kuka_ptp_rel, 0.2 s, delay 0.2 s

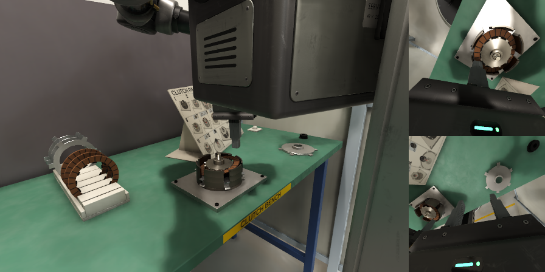R joints 117 41 -117 125 -72 12 -9, 442 -283 242, 0 0 -100, 0 -100 0, 58. L joints 93 -8 -107 118 -71 -5 165, 316 -26 125, -3 -3 -100, 77 64 -5, 0. Torso joints 832. Base. Camera -177 302 328, 87 -40 -29, -43 -90 -4

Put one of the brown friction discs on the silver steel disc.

R: PTP_REL {A1 0.16, A2 0.24, A3 0.02, A4 0.23, A5 -0.04, A6 0.04, A7 -0.01}
L: PTP_REL {A1 -1.58, A2 -0.28, A3 -1.52, A4 -1.34, A5 0.61, A6 -1.51, A7 -1.13}
